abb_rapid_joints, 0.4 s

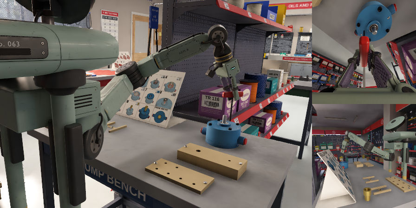R joints -23 111 66 81 -96 -95 -29, 780 -237 214, 33 -23 -91, 56 83 0, 17. Torso joints 594. Base. Camera -161 -561 399, 78 58 -24, 61 -79 3
MoveAbsJ [-23.2,110.8,65.8,81.5,-96.4,-95.0,-29.4], vmax, fine, tool0;
g_MoveTo 16.6;
Set_torso [593.6];
Set_base [0.0,0.0,0.0];

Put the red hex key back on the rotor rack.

MoveAbsJ [-27.8,112.1,65.6,87.6,-96.3,-96.2,-40.8], vmax, fine, tool0;
g_MoveTo 0.3;
Set_torso [594.4];
Set_base [0.1,0.0,0.0];
